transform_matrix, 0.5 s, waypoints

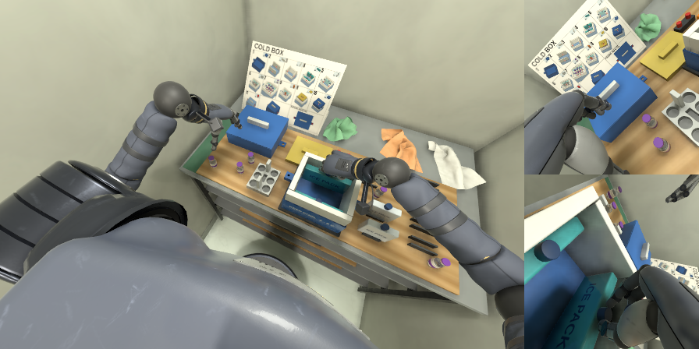R 508 -29 128, 42 1 -91, -2 100 0, 9, tips 14 30 125, 15 64 126, 7 45 63, -10 43 56, -22 42 51. L 421 318 225, 0 0 -100, -98 17 0, 96, tips 15 12 123, 21 -106 124, 4 -106 125, -13 -107 122, -28 -104 102. Base. Camera 110 30 684, 44 23 -87, 45 -89 0
right matrix: -0.906 -0.024 0.423 0.508 -0.020 1.000 0.015 -0.029 -0.423 0.005 -0.906 0.128; gripper: 0.009; thumb: 0.014 0.030 0.125; index: 0.015 0.064 0.126; middle: 0.007 0.045 0.063; ring: -0.010 0.043 0.056; little: -0.022 0.042 0.051
left matrix: -0.174 -0.985 -0.003 0.421 -0.985 0.174 0.003 0.318 -0.002 0.003 -1.000 0.225; gripper: 0.096; thumb: 0.015 0.012 0.123; index: 0.021 -0.106 0.124; middle: 0.004 -0.106 0.125; ring: -0.013 -0.107 0.122; little: -0.028 -0.104 0.102
base: 0.000 0.000 0.000

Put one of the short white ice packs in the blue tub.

right matrix: -0.968 -0.018 0.252 0.480 -0.016 1.000 0.012 -0.098 -0.252 0.008 -0.968 0.179; gripper: 0.029; thumb: 0.015 0.016 0.125; index: 0.015 0.077 0.126; middle: 0.007 0.043 0.072; ring: -0.010 0.040 0.062; little: -0.021 0.039 0.057
